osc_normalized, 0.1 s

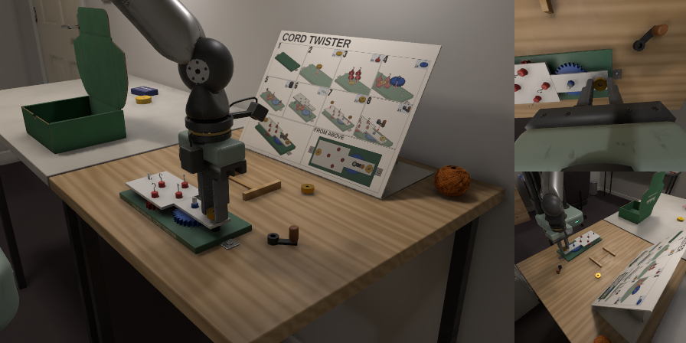R 416 -173 48, 1 0 -100, 1 -100 0, 25. Camera 49 -727 383, 59 72 -38, 77 -64 -2

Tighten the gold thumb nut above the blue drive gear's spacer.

[0.000, 0.000, 0.000, 0.000, -0.001, -0.014, 1.00]
